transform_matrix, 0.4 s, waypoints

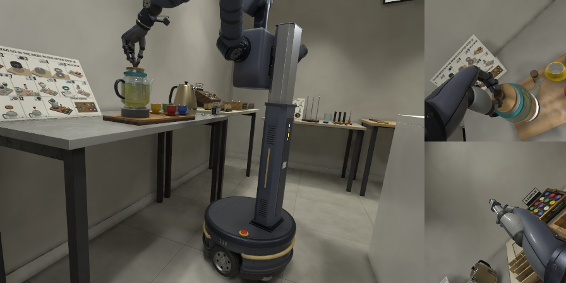R 388 -548 1169, 36 93 8, 90 -37 23, 0, tips 64 96 80, 23 80 105, 5 84 111, -13 79 106, -32 68 91. L 310 565 1062, 2 0 -100, -99 -17 -1, 17, tips 15 -32 124, 23 -64 125, 6 -65 125, -10 -41 64, -21 -39 58. Base. Camera -601 1156 931, 61 -77 -19, -77 -63 7
right matrix: -0.241 0.900 0.363 0.388 0.007 -0.372 0.928 -0.548 0.970 0.226 0.084 1.169; gripper: 0.000; thumb: 0.064 0.096 0.080; index: 0.023 0.080 0.105; middle: 0.005 0.084 0.111; ring: -0.013 0.079 0.106; little: -0.032 0.068 0.091
left matrix: 0.165 -0.986 0.016 0.310 -0.986 -0.165 -0.005 0.565 0.007 -0.015 -1.000 1.062; gripper: 0.017; thumb: 0.015 -0.032 0.124; index: 0.023 -0.064 0.125; middle: 0.006 -0.065 0.125; ring: -0.010 -0.041 0.064; little: -0.021 -0.039 0.058
base: 0.000 0.000 0.000

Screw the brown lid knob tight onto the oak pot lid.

right matrix: -0.238 0.901 0.362 0.389 0.010 -0.370 0.929 -0.547 0.971 0.224 0.079 1.170; thumb: 0.065 0.096 0.080; middle: 0.005 0.084 0.112; ring: -0.013 0.078 0.106
left matrix: -0.180 -0.984 0.011 0.310 -0.984 0.180 -0.008 0.565 0.006 -0.012 -1.000 1.057; gripper: 0.002; thumb: 0.015 -0.038 0.123; index: 0.023 -0.059 0.124; middle: 0.006 -0.058 0.124; ring: -0.010 -0.041 0.062; little: -0.021 -0.039 0.056
base: 0.000 0.000 -0.001
